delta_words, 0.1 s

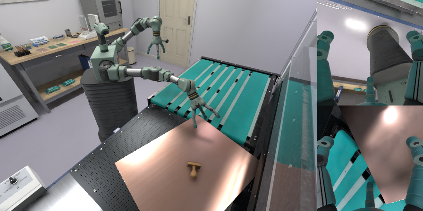R 283 662 651, 46 69 -55, -63 70 35, 142, tips 0 -82 146, 71 41 146, -71 40 147. L -22 482 1267, 0 100 0, 15 0 -99, 142, tips 0 82 147, 71 -41 147, -71 -41 147. Camera 717, -1 64 77, 100 1 0

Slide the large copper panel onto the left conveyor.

R down 3 away 1 tipaway 0i500500500m500501500 L right 0 tipaway 0
